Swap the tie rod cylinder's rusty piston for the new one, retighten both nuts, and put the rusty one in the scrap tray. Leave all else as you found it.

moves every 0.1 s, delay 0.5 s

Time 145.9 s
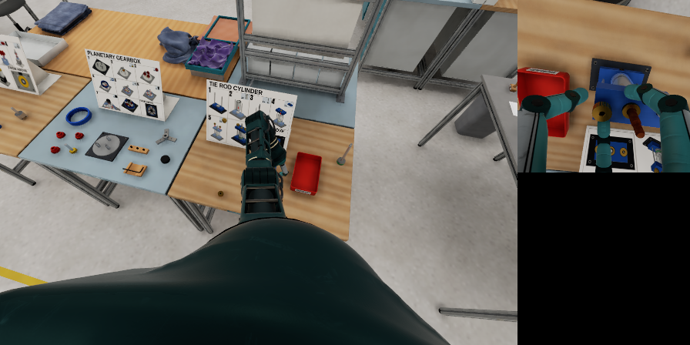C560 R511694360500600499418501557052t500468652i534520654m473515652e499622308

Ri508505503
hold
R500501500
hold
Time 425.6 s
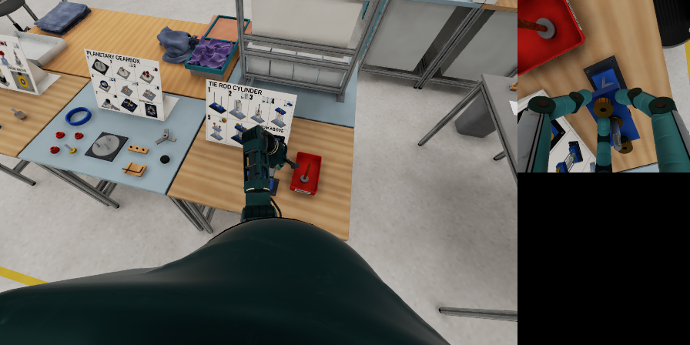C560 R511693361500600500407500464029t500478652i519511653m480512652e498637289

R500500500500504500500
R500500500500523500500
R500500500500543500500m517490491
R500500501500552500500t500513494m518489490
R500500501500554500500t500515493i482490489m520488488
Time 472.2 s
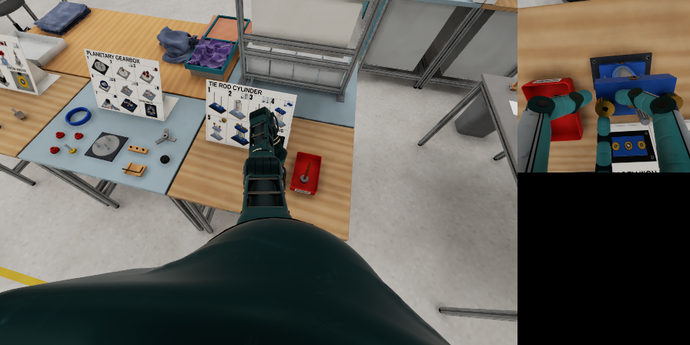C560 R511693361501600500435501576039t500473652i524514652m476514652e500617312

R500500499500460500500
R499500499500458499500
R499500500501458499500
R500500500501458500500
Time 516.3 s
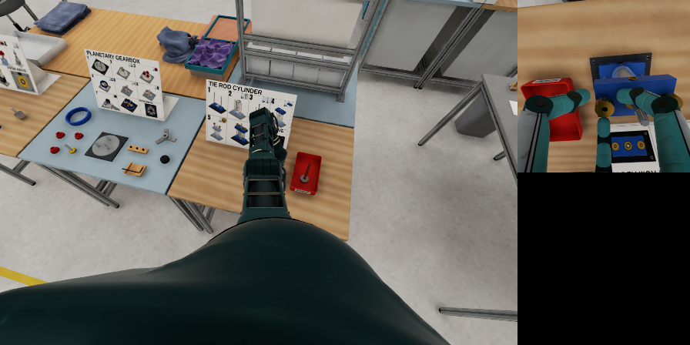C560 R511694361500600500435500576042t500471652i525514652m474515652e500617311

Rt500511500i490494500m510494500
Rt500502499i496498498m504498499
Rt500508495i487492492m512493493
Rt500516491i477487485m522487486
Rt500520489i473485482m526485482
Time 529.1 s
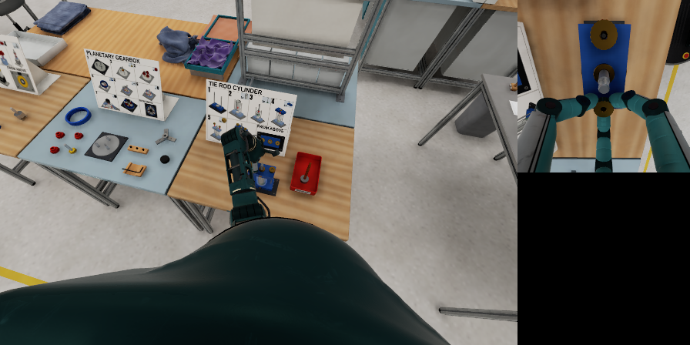C560 R491693366499600500426500433018t500483651i515509651m485509651e491636289

R500498499500500500500
hold
hold
Rt500517491i478487486m522487486
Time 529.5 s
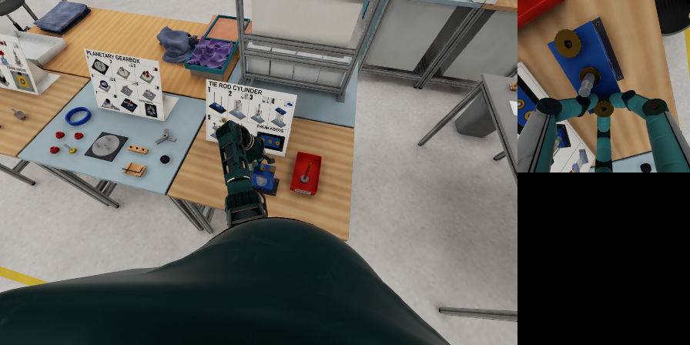C560 R491693366500600500406500467018t500483651i515509651m485509651e489631296

Rt500500501i499500500m501500500
Rt500499500i501500500m499500500
Rt500499500i501501500m499500500
Rt500499499i501500499m499500499
R500500500t500498499i501501499m499501499
Rt500492500i507504500m493504500
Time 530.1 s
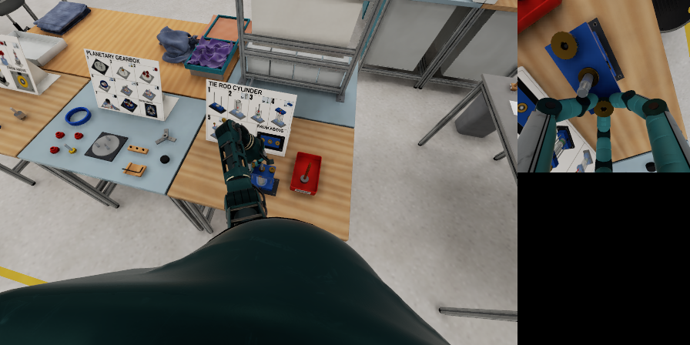C560 R491693366500600500405500469019t500483651i515509651m485509651e489630296

Rt500491501i507504501m492504501
Rt500494501i506504501m494503501
hold
R500499500500496500500
R500498500500489500500
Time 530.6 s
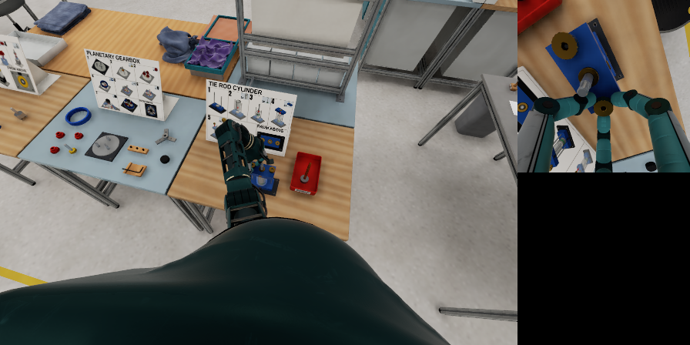C560 R491693366500600500405500469026t500479651i518510651m481511651e488630297

R500498500500475500500
R500499499499459500500t500499500
R501499499500449500500
R501499499500446501500
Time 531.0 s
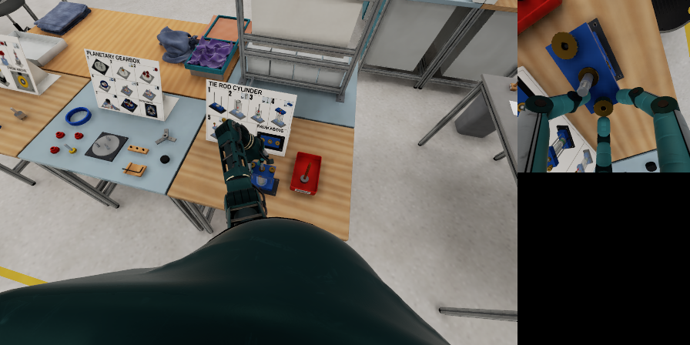C560 R491693367500600500405500468041t500471652i524514652m475514652e489631296

R501500500501453500500
R501502501501468500500
R501503501501482500500
hold
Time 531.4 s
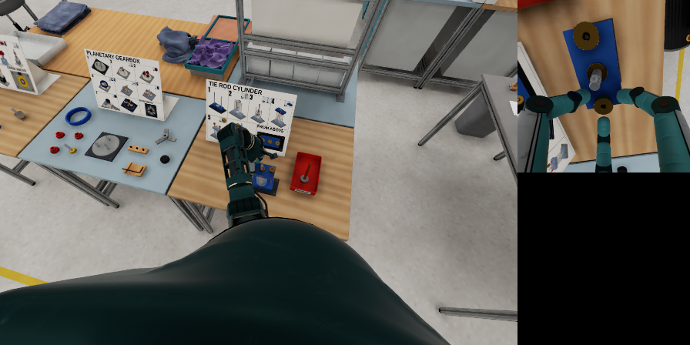C560 R491692366500600499430499429041t500471652i525514652m475514652e492637288

hold
hold
hold
hold
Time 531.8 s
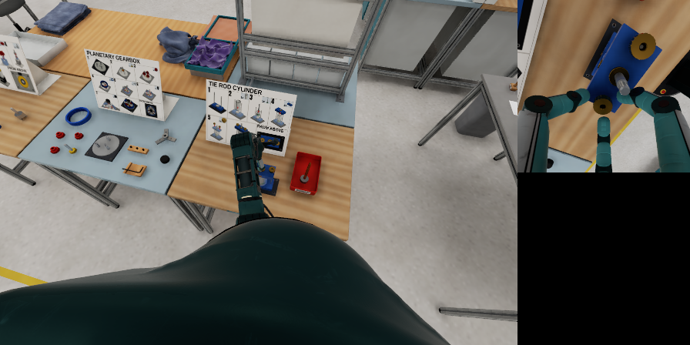C560 R491693367500600500481500402042t500470652i525514652m475514652e495640284

R500502500
R500503500499500500500
hold
hold
Ri501501500
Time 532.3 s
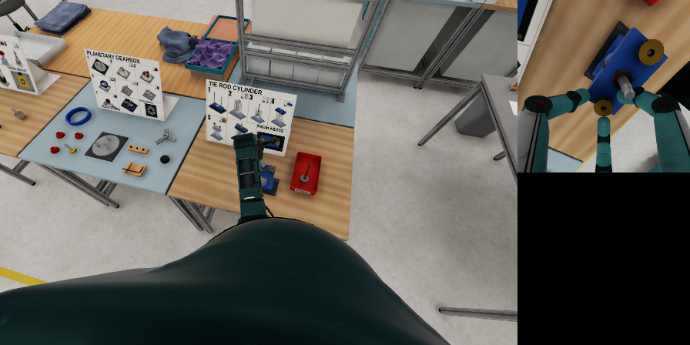C560 R491693367500600501484501401042t500470652i525514652m475514652e496640283

hold
Rt500505500i496498500m505497500
Rt500510500i491495500m510494500
Rt500511500i491495500m510494500
Rt500511500i490494500
Rt500504500i496498500m501500499
Rt500505497i493496496m510494495
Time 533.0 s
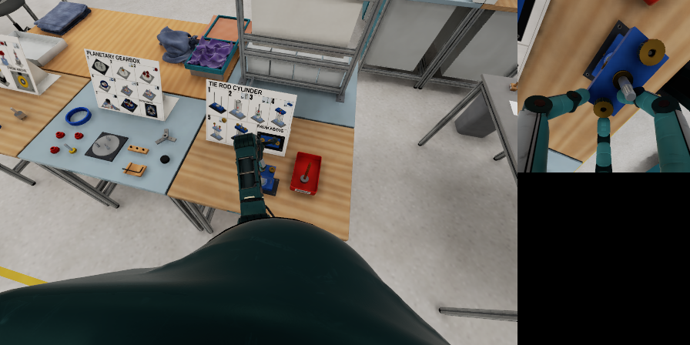C560 R491694367500600500484500401042t500470652i525514652m475514652e496640284

Rt500515491i480489487m523487486
Rt500520489i475486483m528484482
R500499500500506500500t500524486i471484479m531482477
R500499500500518500500t500525485i470483477m532481476
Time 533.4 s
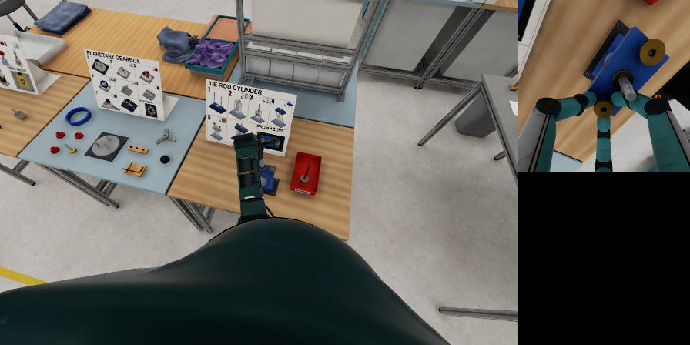C560 R491694367500600500484500401023t500481653i517510653m482510654e496640284

R500499500500526500500
R500499500501529500500
R500499500501529500500
R500499500500529500500
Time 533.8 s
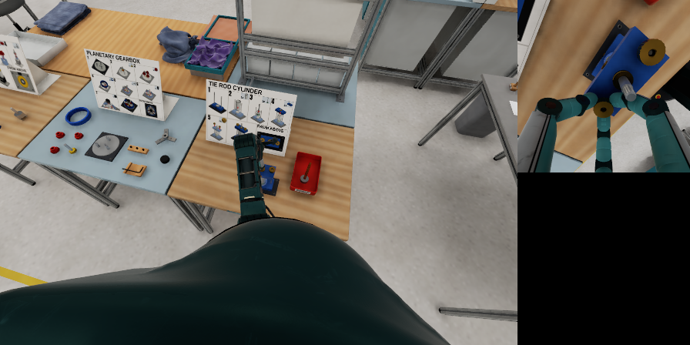C560 R491694367500600500484500401020t500482652i515509652m484509652e496640284

R500499500499529500500
R500499500500529499500
R500499500500529499500
R500499500500530500500
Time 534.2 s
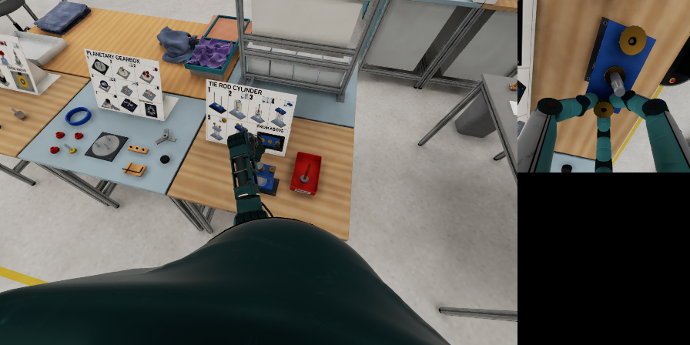C560 R491694367500600500452500412019t500483651i515509651m484509652e494638286

R500499500500523500500
R500499500500511500500
hold
Rt500528483i467481473m535479471
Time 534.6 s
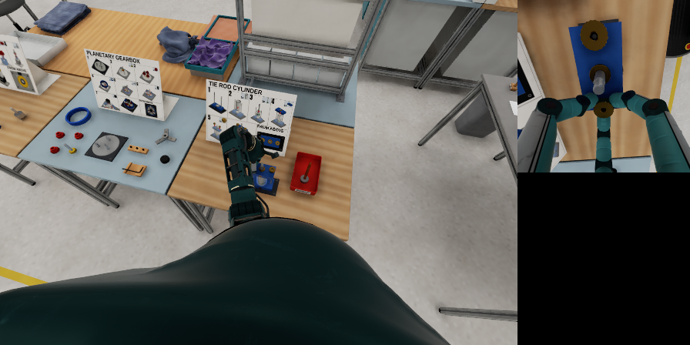C560 R491694366500600500416500445019t500483651i515509651m484509652e490633293

Rt500531480i464479468m539477466
Rt500534477i461477463m541476461
Rm541476461
R500498501m541476461
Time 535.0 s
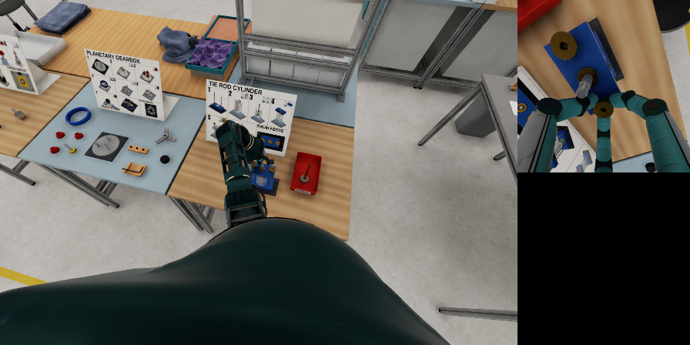C560 R491694366500600500405500469019t500482651i515509651m484509652e489630297

Rt500529481i465480470m537478469
Rt500524486i470483478m531481477
Rm531481477
Rt500528483i467481473m535479472
Rt500523487i472484479m529482479
Rt500508497i489494495m511493495
Rt500499500i501500500m499500500
Rt500499500
Rt500498499i501501499m499501499
Rt500498499i501500499m499501499
Rt500494500i504502500m494503500
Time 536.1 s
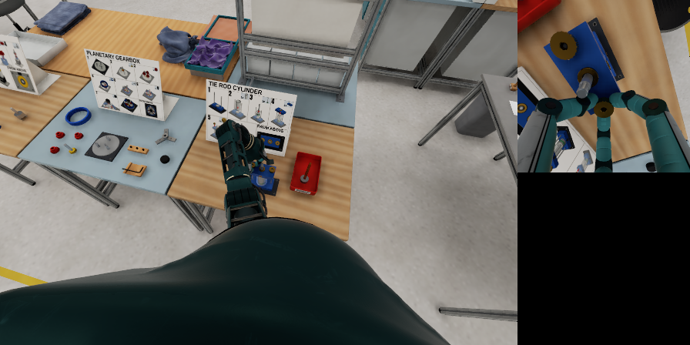C560 R491694367500600500405500469019t500482651i515509651m485509652e489630297

Rt500492501i507504500m492505500
Ri507504500
hold
R500500499499499500500
R500498499500492500500t500499500
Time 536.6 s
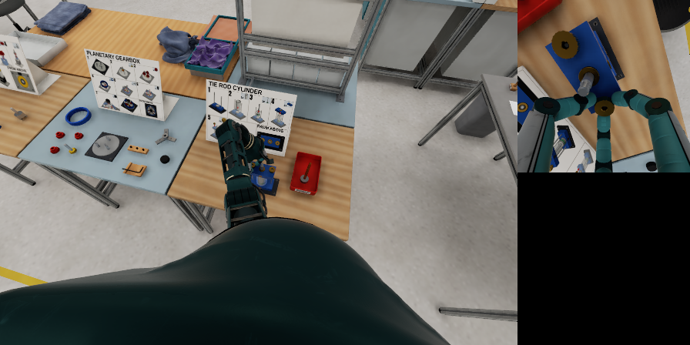C560 R491693367500600500405500469026t500479651i519511652m482510652e488630297

R500497500500483500500
R500498499500467500500
R500499499500453500500
R501500499500446500500i499500501
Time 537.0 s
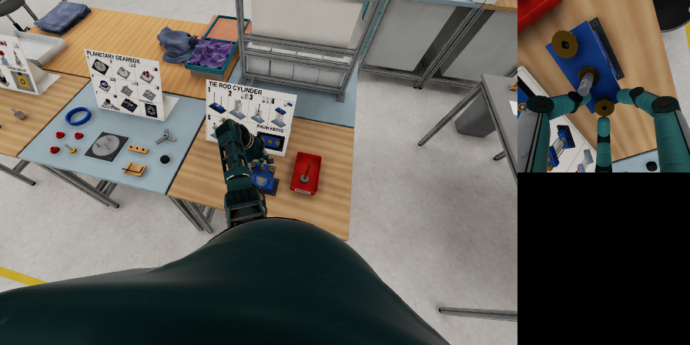C560 R491693367500600500405500469041t500472652i525515652m475515652e488630297

R502500500500448500500
R501502500501461500500
R501503500501475500500
R501503501500488500500
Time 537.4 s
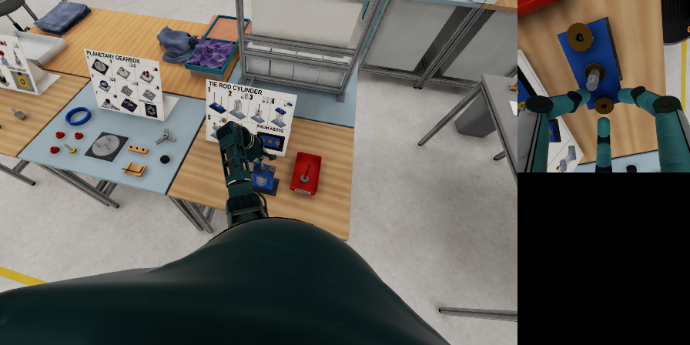C560 R491692367500600500423500436043t500471652i526515652m475515652e491636289

R500501500
hold
hold
hold
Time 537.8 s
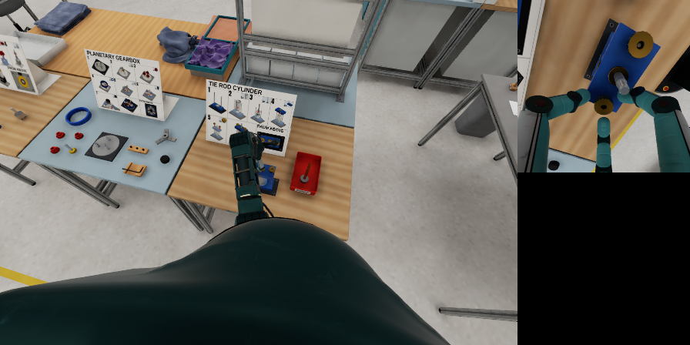C560 R491693367501600500474500403042t500471652i525515653m474515652e495639285

hold
R500501500
R500501499
hold
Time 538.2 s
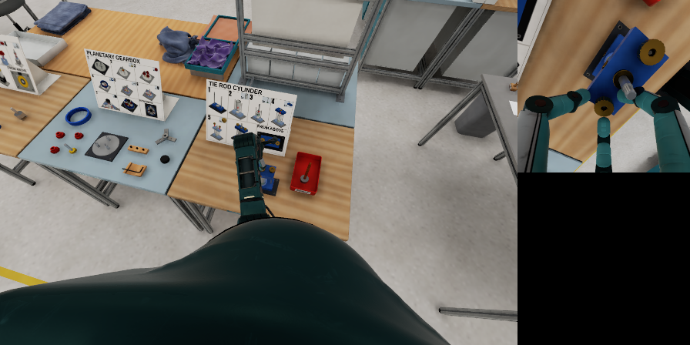C560 R491693367501600500485500401042t500471652i525515653m474515652e496640284

hold
hold
Rt500505501i494497500m504498501
Rt500510501i490494500m509495501
Rt500512500i489494499m510494500
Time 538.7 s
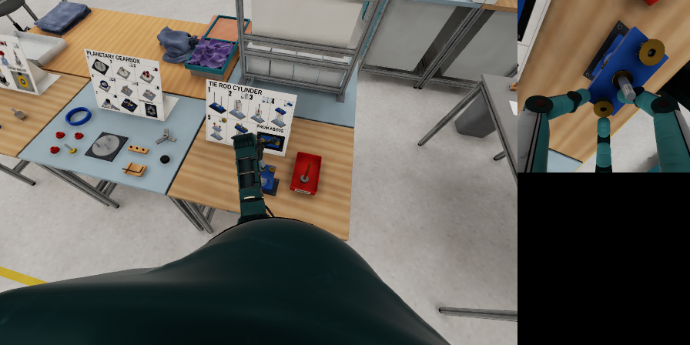C560 R491694367501600500484500401042t500471652i525515653m474515652e496640283

Rt500506500i495497500m510494500
Ri495497499m506497499
Rt500508496i491495495m510495495
R500501500t500521489i475486484m524486484
Rt500526485i470483478m530483478
Rt500527485i469482476m532482476
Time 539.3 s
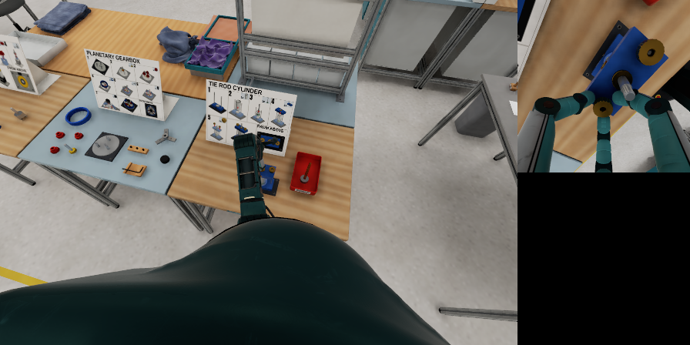C560 R491693367501600500484500401024t500480653i517510653m482510653e496640284

Rt500527484i468481475m532482476
Rt500528483i467481474m533481474
Rt500523487i472484480m528484480
hold
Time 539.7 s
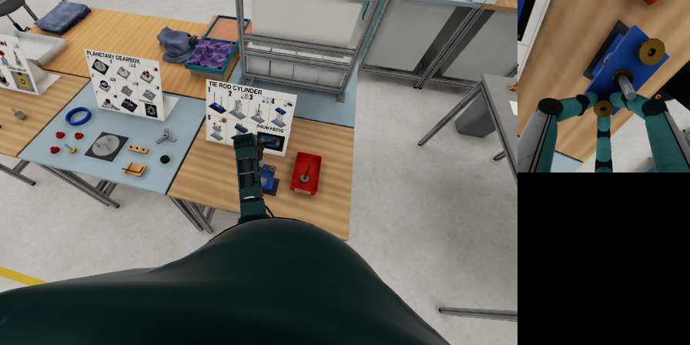C560 R491694367500600500484500401020t500482652i515509652m484509652e496640284

hold
hold
R500499500
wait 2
R500498500500505501500t500524487i471483479
R500498500500510501500
R500499500501508500500t500525485i470482477m530483477
Rt500528483i467480473m533481474
Rt500523487i472483479m528484480
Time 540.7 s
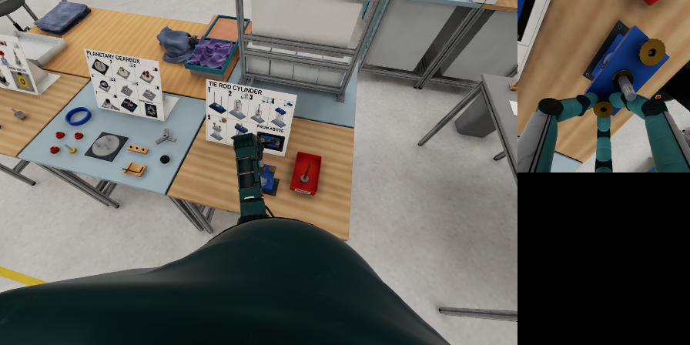C560 R491694367501600500484500401019t500482652i515509652m484509652e496640283

Rt500525486i470482478m530483478
R500498501500501500500t500524487i471483479m529484480
R500498500499509500500i472483479
R500499500500521500500t500526485i469481476m531482477
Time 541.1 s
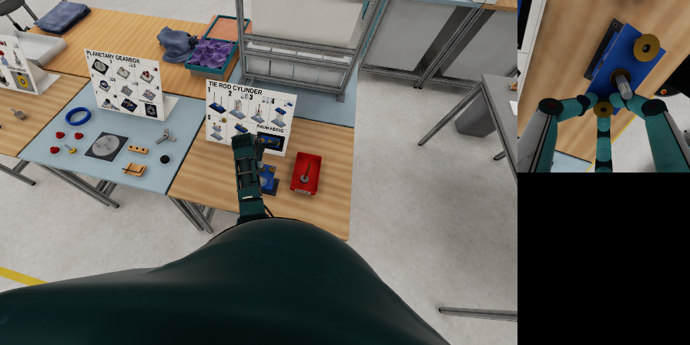C560 R491694367500600501475501403019t500482652i515509652m484509652e495640283

R500499500500528500500t500527483i467480474m533481474
R500498500500529500500t500524486i471482478m529483479
R500499500500529500500t500523487i472483480m528484480
R500499500500530500500t500524486i471482478m529483478
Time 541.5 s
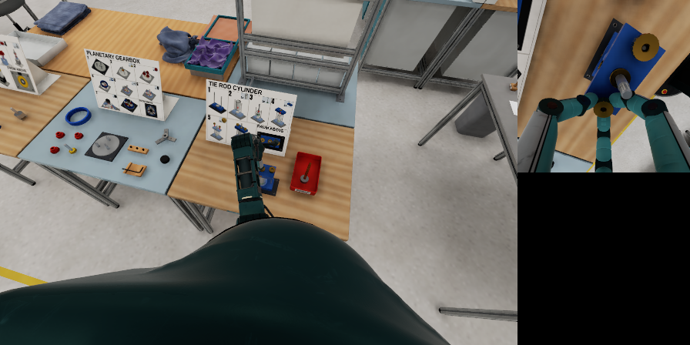C560 R491694367500600500469500405019t500482652i515509652m484509652e495639284

R500498500500530500500i471482478
R500499501500529500500t500527484i467480474m533481475
R500499501500520499500t500525486i470482478m530483478
R500498500500509499500t500526485i469481476m531482477
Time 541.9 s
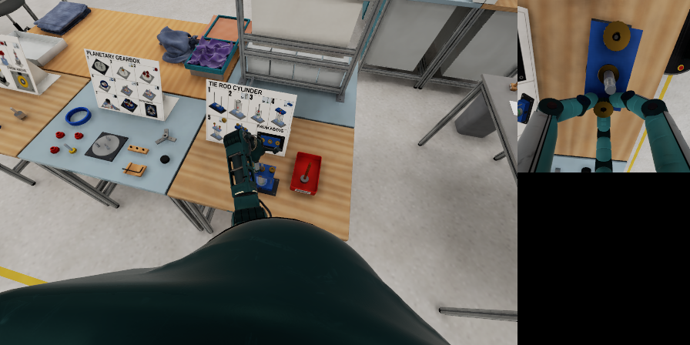C560 R491694367500600500433500426019t500483652i515509652m484509652e492637288

Rt500529482i466479471m534481472
Rt500526485i469481476m531482476
Rt500523487i472483479m528484480
R500498500500504501500i472483479
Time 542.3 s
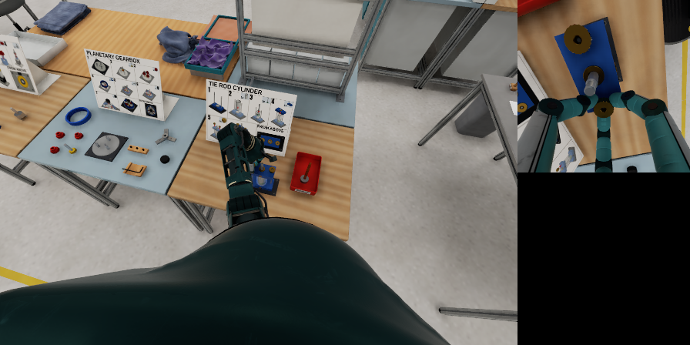C560 R491694367500600500410500455019t500483652i515509652m484509652e490633293

R500498500500509501500i472483479
R500498501500509500500
Rt500524486i471482478m529484478
Rt500527483i467480473m533482474
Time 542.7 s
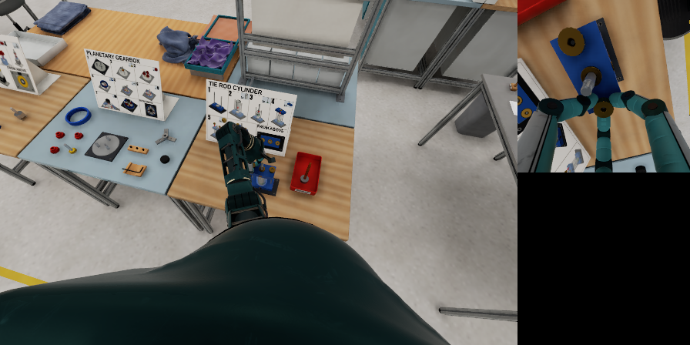C560 R491694366501600500409501459019t500483652i515509652m484509652e489632295

Rt500530481i464478469m536480470
Ri465479470m535480471
Rt500514494i482489490m518490490
R500498500t500499500i500500501m500500501
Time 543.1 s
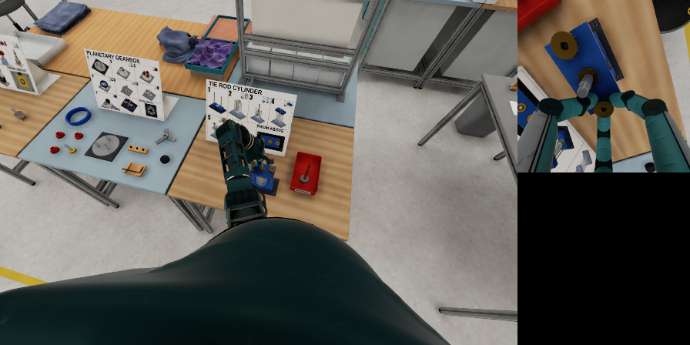C560 R491694366500600500405500469019t500482652i515509652m484509652e489630297

Rt500499500i501500500m499501500
Rt500498499i501501499m499501499
Rt500499499i501501499m499501499
Rt500497499i502501499m497502499
Rt500491500i508505499m492504500
Rt500492501i508505500
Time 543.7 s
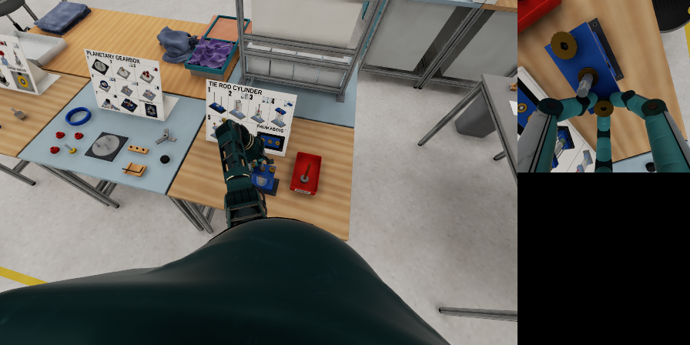C560 R491693367500600500405500469023t500480653i517510653m483510653e489630297

Ri506503501
Ri502501501
R500499500500495500500
R500498500500486500500
R500498500500471500500
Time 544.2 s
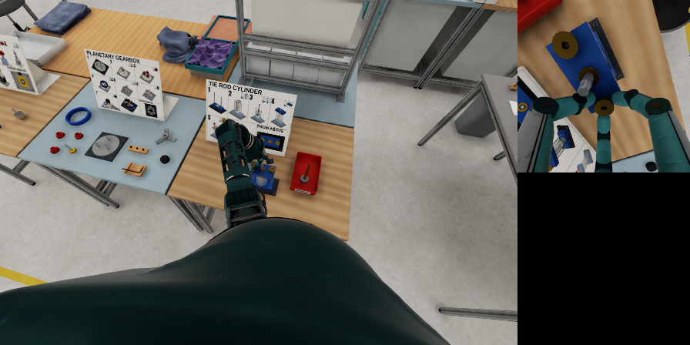C560 R491693367500600500405500469034t500474652i521512652m478513652e488630297

R500499500500456500500
R501500499500448500500
R501500499500447500500
R501501500501456500500
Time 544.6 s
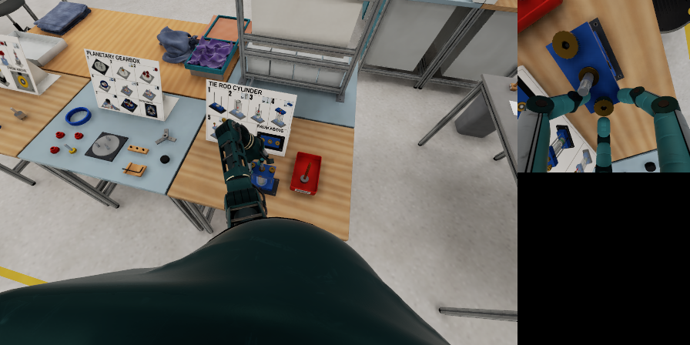C560 R491693367500600500407500463042t500471653i525515653m475515652e489632295

R501503501501471500500
R501503501500485500500
R500501500
hold
